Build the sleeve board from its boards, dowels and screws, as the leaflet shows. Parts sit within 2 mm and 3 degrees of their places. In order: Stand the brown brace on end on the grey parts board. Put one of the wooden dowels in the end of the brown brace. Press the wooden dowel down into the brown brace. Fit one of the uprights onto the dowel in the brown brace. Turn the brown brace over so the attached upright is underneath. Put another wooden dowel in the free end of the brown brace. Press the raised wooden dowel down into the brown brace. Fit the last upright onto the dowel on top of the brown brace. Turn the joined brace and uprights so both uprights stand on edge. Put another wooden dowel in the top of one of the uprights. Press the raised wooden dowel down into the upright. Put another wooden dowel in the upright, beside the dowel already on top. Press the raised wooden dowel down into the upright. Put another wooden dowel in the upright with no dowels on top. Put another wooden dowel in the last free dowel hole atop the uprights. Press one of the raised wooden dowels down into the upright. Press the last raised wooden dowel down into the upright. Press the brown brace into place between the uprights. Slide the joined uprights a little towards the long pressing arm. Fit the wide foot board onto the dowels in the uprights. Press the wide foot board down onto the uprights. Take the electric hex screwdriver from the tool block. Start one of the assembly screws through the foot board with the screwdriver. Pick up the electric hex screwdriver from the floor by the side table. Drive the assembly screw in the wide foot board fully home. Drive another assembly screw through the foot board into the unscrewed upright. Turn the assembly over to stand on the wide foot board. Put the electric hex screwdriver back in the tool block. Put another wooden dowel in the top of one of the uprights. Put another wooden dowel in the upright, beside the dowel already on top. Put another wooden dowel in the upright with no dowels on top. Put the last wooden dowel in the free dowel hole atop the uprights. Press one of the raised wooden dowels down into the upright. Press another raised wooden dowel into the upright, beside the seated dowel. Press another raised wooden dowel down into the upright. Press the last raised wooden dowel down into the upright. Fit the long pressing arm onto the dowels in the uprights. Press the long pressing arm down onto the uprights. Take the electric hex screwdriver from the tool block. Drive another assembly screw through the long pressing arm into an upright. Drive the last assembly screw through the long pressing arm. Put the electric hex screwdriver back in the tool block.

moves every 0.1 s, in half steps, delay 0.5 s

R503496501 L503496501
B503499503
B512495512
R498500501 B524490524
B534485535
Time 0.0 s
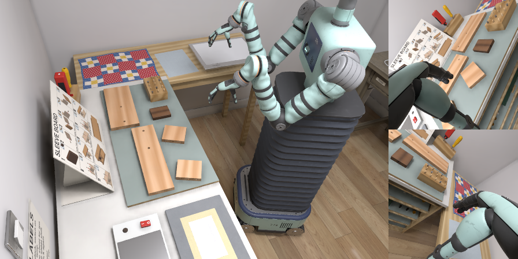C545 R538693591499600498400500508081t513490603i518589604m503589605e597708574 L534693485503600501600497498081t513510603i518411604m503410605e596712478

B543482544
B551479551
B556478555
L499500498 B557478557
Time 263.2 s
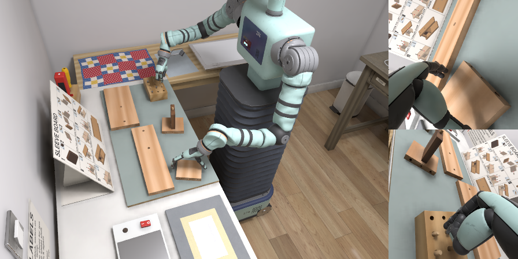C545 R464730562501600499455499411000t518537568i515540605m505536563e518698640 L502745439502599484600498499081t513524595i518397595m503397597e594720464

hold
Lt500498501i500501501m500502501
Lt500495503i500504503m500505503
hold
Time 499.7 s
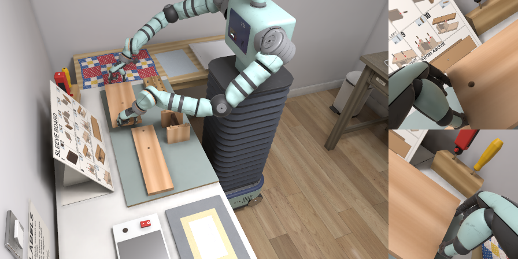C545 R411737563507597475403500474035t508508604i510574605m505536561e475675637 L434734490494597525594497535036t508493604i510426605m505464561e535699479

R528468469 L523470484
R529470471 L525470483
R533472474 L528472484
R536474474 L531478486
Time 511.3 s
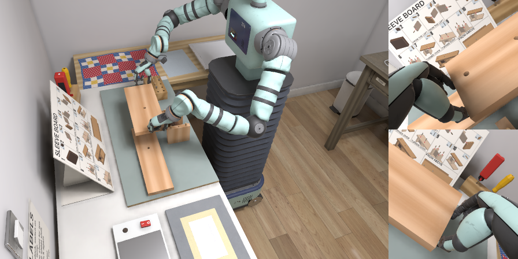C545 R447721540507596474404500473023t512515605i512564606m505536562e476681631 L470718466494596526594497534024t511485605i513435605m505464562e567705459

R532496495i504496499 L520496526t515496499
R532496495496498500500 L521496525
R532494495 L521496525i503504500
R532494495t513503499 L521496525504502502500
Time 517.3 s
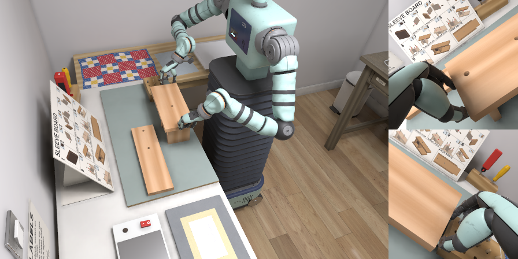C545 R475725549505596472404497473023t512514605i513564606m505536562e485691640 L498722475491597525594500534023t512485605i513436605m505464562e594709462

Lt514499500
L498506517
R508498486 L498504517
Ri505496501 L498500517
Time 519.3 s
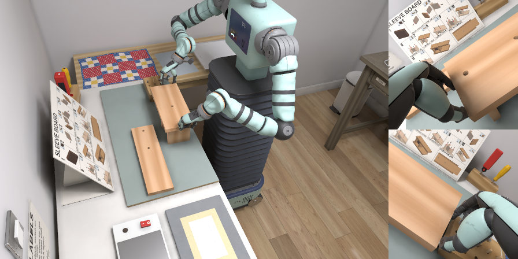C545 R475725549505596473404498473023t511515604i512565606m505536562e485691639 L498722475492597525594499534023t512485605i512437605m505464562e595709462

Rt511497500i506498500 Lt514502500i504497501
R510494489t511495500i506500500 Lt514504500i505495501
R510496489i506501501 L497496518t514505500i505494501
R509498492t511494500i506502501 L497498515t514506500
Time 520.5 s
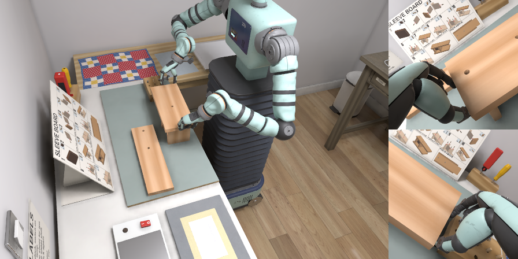C545 R475726550506596472404498473028t516511604i517566606m505536562e486691641 L499722473491596525594500534029t516488604i516431605m505464562e596709462

R499458503500486507500t493504500 L502476499496506505500t493496500
R502454496499484510500t496501500i498499500m500500501 L503474498496508505500
R506458487499482510500t498501500i499498500m500500501 L504470500497510506500t498501500i499500500m500500501
R509474472499480510500i500499500 L504470500497510506500t499500500i499501500m500500501
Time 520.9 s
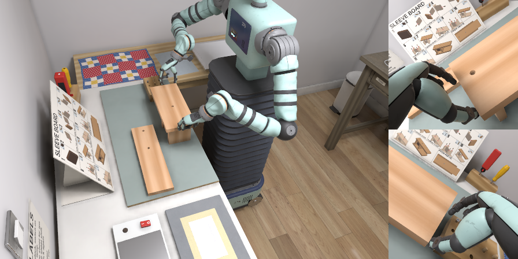C545 R475723552506596471404497471033t520507605i518570606m505536562e485689644 L500720472490596525595501533035t520492605i516427605m505464562e597708460

R510490457498482508500e485500467 L503474501495510507500i499502500
R511498452498484508500 L498478504495510507500i500501500
R510500450498484508500 L493484509495510507500t500499500i500501500m500500499
R511500452498484508500 L492492514495510507500t499500500i500501500m500500501
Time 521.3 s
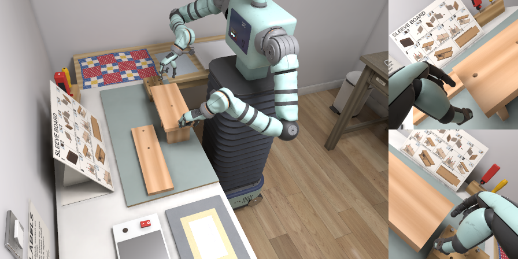C545 R474714551503596471409490459030t513510605i513568605m505536562e482684644 L500715472487596523596506527030t513489605i513429605m505464561e597706458

R511498452499484510500 L492498518495510507500
R509500453498484508500 L491500517495510507500t500501500i500501500m500500501
R509500453498484508500e490496464 L490500515495510507500
R509500453498484508500 L490500518495510507500
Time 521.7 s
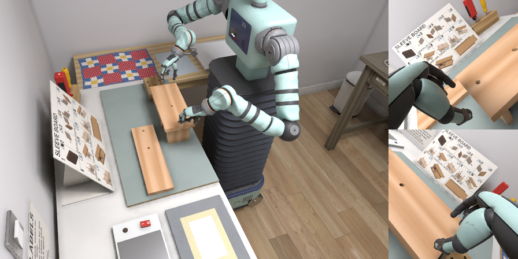C545 R476714538500595470417483447029t513511605i513568605m505536562e479685636 L499711473483597520598513518029t513489605i513431605m505464562e597704456

R511500452498484508500 L490500518495510507500e492512514
R515500454498484508500 L489500516495512507500
R513496455496482509500 L488498519495512507500
R512496453496482509500 L490498518495510507500
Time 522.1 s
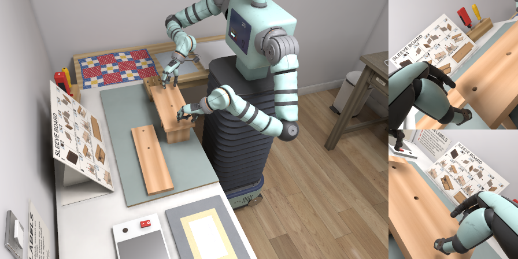C545 R478714528498595470425478438029t513511605i513568605m505536562e478686627 L497711476480596518598518511029t513489605i513432605m505464563e596706458

R512498453498484508500 L489500516496510509500
R510498454498486508500 L490500515495510507500
R510496457498486508500 L490498515495510507500
R508496470499488505500e494486474 L493498511497506506500
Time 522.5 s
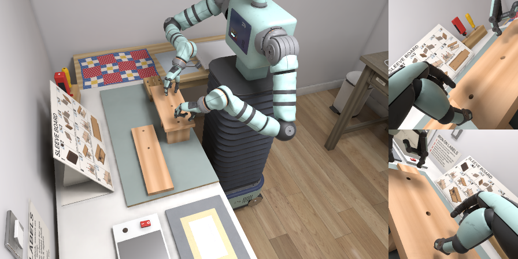C545 R480714517495595468435473429029t513511605i513568605m505536562e477686618 L494712479476596516597524501030t513490605i513432605m505464563e594708459

R505498481499492503500 L496498509498504504500
L500498507
R503496501
R502496503498500501500
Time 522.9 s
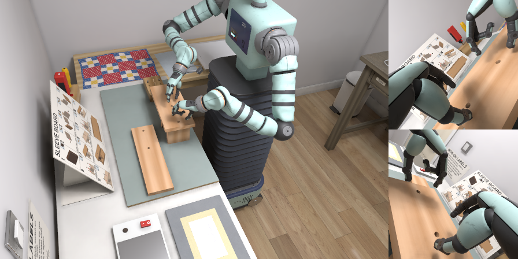C545 R482715506493594466446468422029t513511605i513568605m505536562e476685609 L491712482472595515595529493030t513490605i513432605m505464563e593709461

hold
hold
hold
hold
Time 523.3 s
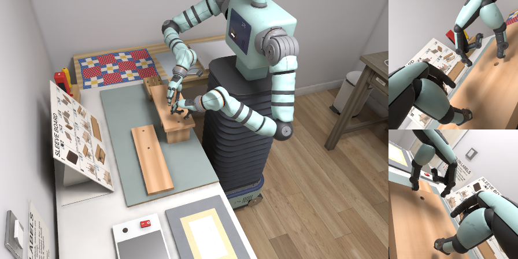C545 R482715503493594466449467421029t513511605i513568605m505536562e476683607 L491712483471594514595531491030t513490605i513432605m505464563e593709461

hold
R500496504 L500496504
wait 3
Lt503499500i500498500
Lt523487499i501487499m500499512
Lt541467490i504468492m498479536
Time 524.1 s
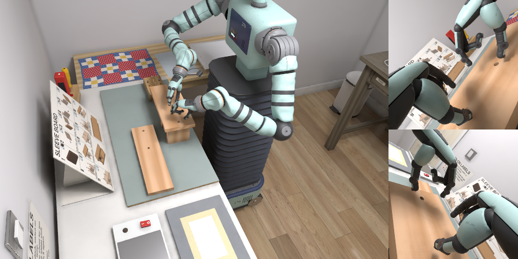C545 R482714503493594465449467421029t513511605i513568605m505536562e476683607 L491712484471594514595531491030t513490605i513432605m505464563e593709461

Lt543449475i507457482m498436539
Lt521440463i507464480m499411511
Lt497450465i507478484m501426488
Lt487469478i504490491
Lt494490492i501499500m500494495
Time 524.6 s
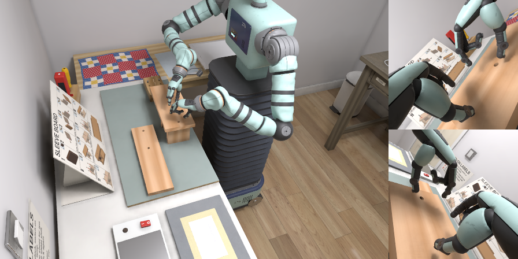C545 R482714503493594465449467421029t513511605i513568605m505536562e476683607 L491712484471594514595531491027t534480604i513419604m505463577e593709461

Lt498503502i495517514m499512509
Lt495517510i492545524m499558516
Lt484528511i493566519m501583489
Lt474536503i497559508m502572466
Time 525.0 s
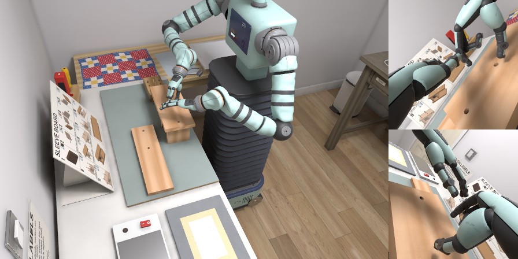C545 R482714503493594465449467421029t513511605i513568605m505536562e476683607 L491712484471594514595531491028t554418566i522382584m504375589e593709461

Lt473533495
Lt482522494i501515498
Lt491511496i500504499m500502493
Li500502499m500500495
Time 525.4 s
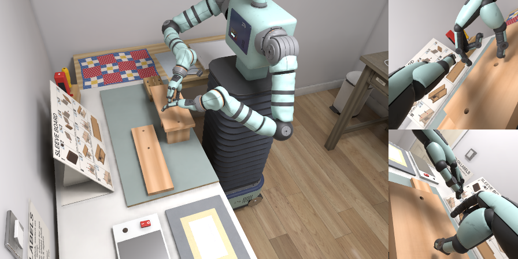C545 R482714503493594465449467421029t513511605i513568605m505536562e476683607 L491712484471594514595531491000t545429574i514419606m503427604e593709461

Rt503501500i500502500 Lt499502498i500503499
Rt523513499i501510500m499501512 Lt499501499i500502499
Rt541532489i504535491m498520536 Lt499501499
Rt543551475i506544482m498563540
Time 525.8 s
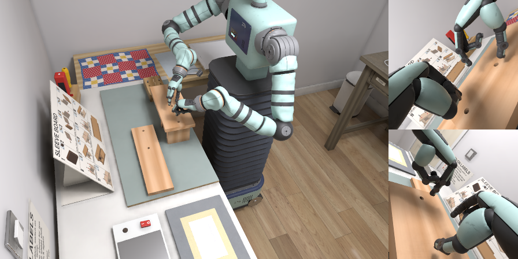C545 R482714503493594465449467421029t513511605i513568605m505536562e476683607 L491712484471594514595531491000t520461569i514456606m505464565e593709461

Rt521560463i507536482m499589512 Lt499500500
Rt496551466i506519486m500575489 Li500499501
Rt487531478i504508493
Rt493511491i501503497m500507494
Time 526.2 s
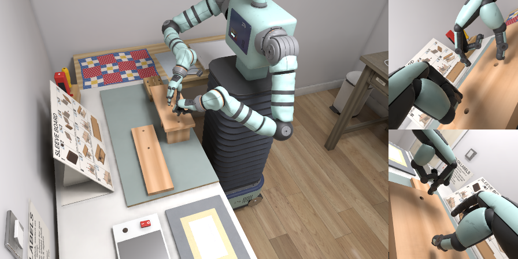C545 R482714503493594465449467421025t543528601i515589603m504542587e476683607 L491712484471594514595531491000t519463568i515461604m505463562e593709461

Rt495498502i496486512m500485510
Rt494485509i492457523m500445516
Rt486473511i493434520m501419490
Rt477464505i496441509m502429468
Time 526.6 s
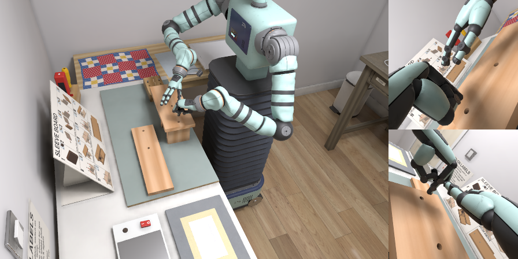C545 R482714503493594465449467421025t552584564i522617585m503626588e476683607 L491712484471594514595531491000t518463568i515461604m505463562e593709461

Rt474465496m503462463
Rt481476494
Rt490488496m500498493
Rt496495498i500497499m500499495
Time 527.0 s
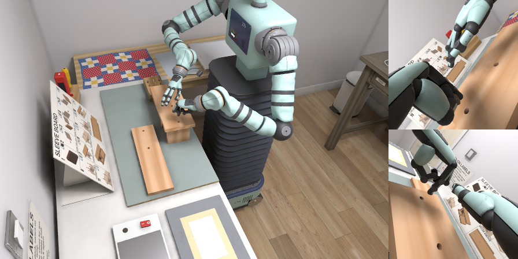C545 R482714503493594465449467421000t544573572i514581606m502575604e476683607 L491712484471594514595531491000t518463568i515460604m505463562e593709461

R500502504t497497499i501496499m500500495 L501500502
R499510505t498498499i500498500m500500496 L501506502
R497516506i500498500 L502512503
R500518507i500498499 L502514503
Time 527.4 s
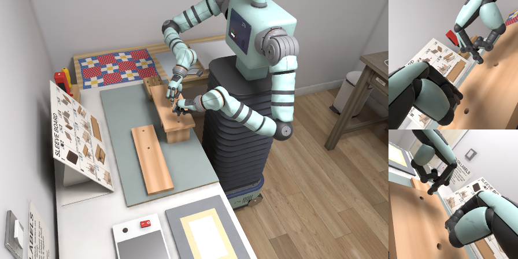C545 R482714503493594465449467421000t520540569i514545606m505537567e476683607 L491712484471594514595531491000t518463568i515460604m505463562e593709461

R501518506 L504514502
R500516504 L503514501
R499514503 L501512502
R499510503 L501508502
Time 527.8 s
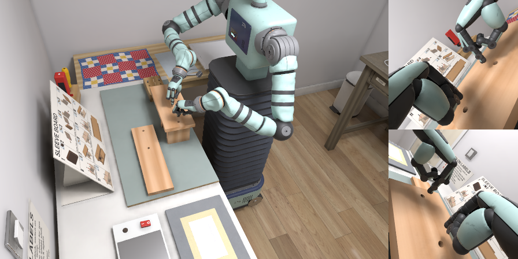C545 R481717504493594465449467421000t518537567i514543605m505537563e476684608 L491714484471594514595531491000t518463568i515460604m505463562e593710462

R501504502 L501504502
R499506503i499503501 L499504503
R498510501i500499500 L499506503
R498514501 L498508501
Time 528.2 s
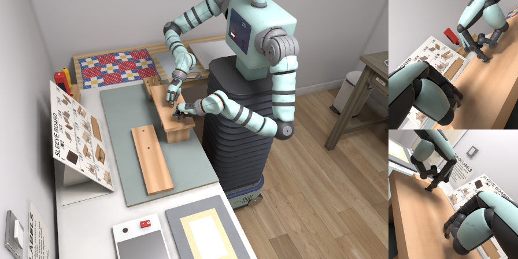C545 R481721505493594465449467421000t518537567i514541604m505537562e478687609 L491718484471594514595531491000t518463568i515460604m505463562e595710463

R498516501 L496510500
R497518499i500500501 L496512500
R496520500 L497514499
R496522500i500498499 L496516500
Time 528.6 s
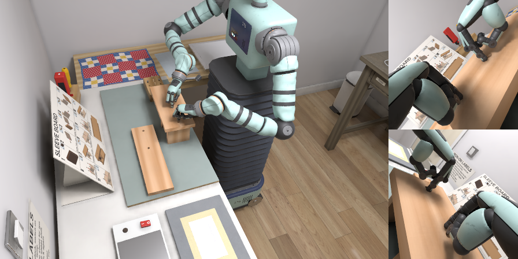C545 R481722505493593465449466421000t518537567i514541604m505537562e478687609 L491719484470594514595531491000t518463568i515460605m505463562e595710464

R495522499i500499499 L495520499
R492524498 L493522500
R492526498i500499500 L493524500
R493528500i500499500 L493524500
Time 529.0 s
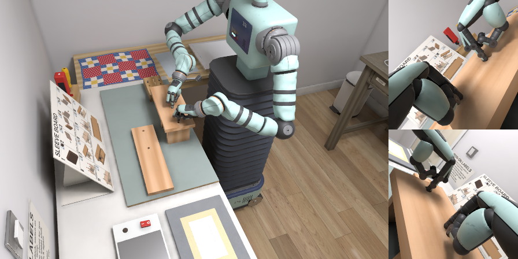C545 R481722505493593464449466421000t518537567i514541605m505537562e478687610 L491719484470594514594532491000t518463568i515460604m505463562e595710464

R493528500 L493524500
L492524498i500501500
R489528497i500499500
hold
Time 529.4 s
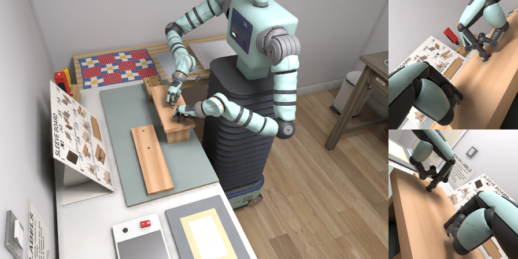C545 R481723505492593464449465421000t518537567i514540605m505537562e478688610 L491720484469594514594533491000t518463568i515460605m505463562e595711464

hold
hold
R491530496i500499500 L492526498
R491532496i500498500 L491528496
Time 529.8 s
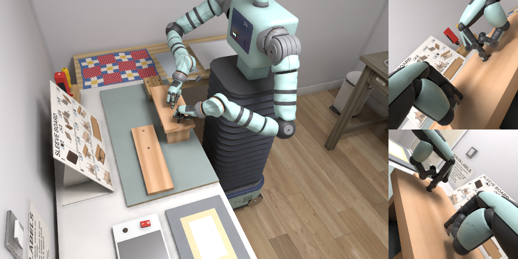C545 R481723505492593463449465421000t518537567i514541605m505537562e478688610 L491720484469594514594533491000t518463568i514460605m505463562e595711464

L491530496
R489534497 L491532496
R488536495i500497499 L491534496
L491534496i499499500
R489538497 L488536495e503510517
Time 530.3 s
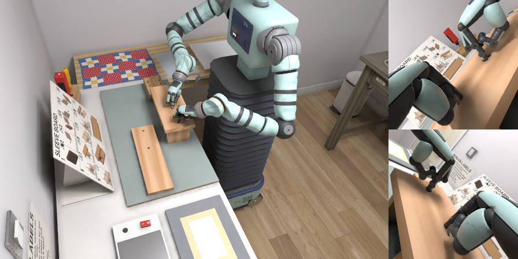C545 R481723505492593463449465421000t518537567i514541605m505537562e479688610 L491720484469594514594533491000t518463568i515460604m505463562e595711464

R489538497 L488538495i499499500
R488540495
L490540494i499498500
R488540495
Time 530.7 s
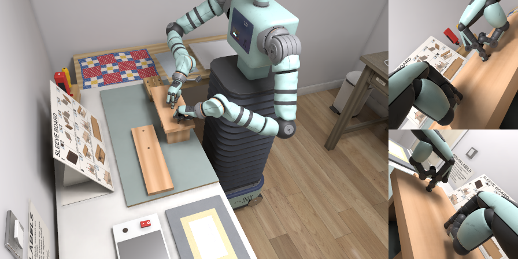C545 R481723505492593463450464421000t518537567i514541605m505537562e479688610 L491721484468594514594533491000t518463568i515460604m505463562e595711464

hold
Ri500498499
hold
Ri500499500 Li499496501
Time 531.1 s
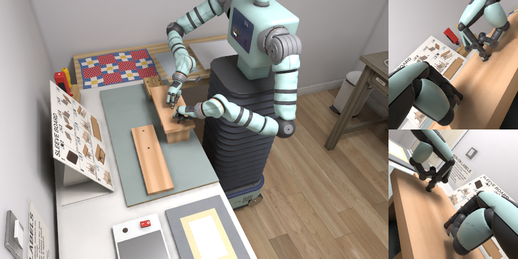C545 R481723505492592463450464421000t518537567i514541605m505537562e479688610 L491721484468594515594533491000t518463568i515461604m505463562e595711465

hold
L490540494i499495502
R488540495 Li499497501
hold
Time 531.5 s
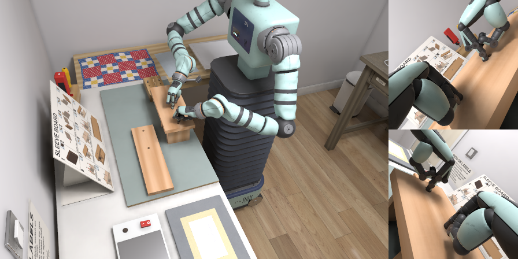C545 R481723505492592463450464421000t518537567i514540605m505537562e479688610 L491721484468594515594533491000t518463568i515462604m505463562e595711465

R488536495 L489536497i499497501
R489530497 L492528498
R492522498e499498498 L495520499
R496512500 L495510499i499497501
